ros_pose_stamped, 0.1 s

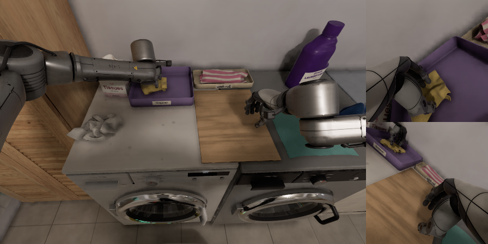R 545 -243 102, 9 2 -100, 98 20 10, 39, tips 14 23 134, 25 79 135, 6 78 135, -11 79 131. L 825 119 49, 4 -1 -100, -100 -1 -4, 41, tips 14 -22 134, 25 -79 135, 6 -79 135, -11 -80 131. Base. Head 0 49. Camera 134 -1 551, 66 0 -76, 0 -100 0
right_pose: {position: {x: 0.5445, y: -0.2432, z: 0.1020}, orientation: {x: 0.632, y: 0.773, z: 0.039, w: 0.030}}
right_gripper: {position: 0.0395}
right_thumb: {thumb_x: 0.0140, thumb_y: 0.0229, thumb_z: 0.1342}
right_index: {index_x: 0.0250, index_y: 0.0789, index_z: 0.1354}
right_middle: {middle_x: 0.0063, middle_y: 0.0783, middle_z: 0.1353}
right_ring: {ring_x: -0.0110, ring_y: 0.0792, ring_z: 0.1313}
left_pose: {position: {x: 0.8249, y: 0.1186, z: 0.0486}, orientation: {x: -0.709, y: 0.705, z: -0.017, w: 0.012}}
left_gripper: {position: 0.0406}
left_thumb: {thumb_x: 0.0139, thumb_y: -0.0222, thumb_z: 0.1339}
left_index: {index_x: 0.0249, index_y: -0.0792, index_z: 0.1350}
left_middle: {middle_x: 0.0060, middle_y: -0.0787, middle_z: 0.1349}
left_ring: {ring_x: -0.0114, ring_y: -0.0798, ring_z: 0.1314}
base: {forward: 0.0000, left: 0.0000, turn_left: 0.000}
head: {pan: 0.000, tilt: 0.851}

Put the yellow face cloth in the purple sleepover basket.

right_pose: {position: {x: 0.5447, y: -0.2434, z: 0.1016}, orientation: {x: 0.632, y: 0.773, z: 0.039, w: 0.030}}
right_thumb: {thumb_x: 0.0142, thumb_y: 0.0230, thumb_z: 0.1341}
right_index: {index_x: 0.0249, index_y: 0.0783, index_z: 0.1354}
right_ring: {ring_x: -0.0110, ring_y: 0.0789, ring_z: 0.1313}
left_pose: {position: {x: 0.8268, y: 0.1197, z: 0.0538}, orientation: {x: -0.709, y: 0.705, z: -0.016, w: 0.012}}
left_gripper: {position: 0.0398}
left_thumb: {thumb_x: 0.0136, thumb_y: -0.0226, thumb_z: 0.1337}
left_index: {index_x: 0.0249, index_y: -0.0790, index_z: 0.1350}
left_middle: {middle_x: 0.0061, middle_y: -0.0787, middle_z: 0.1348}
left_ring: {ring_x: -0.0114, ring_y: -0.0788, ring_z: 0.1314}
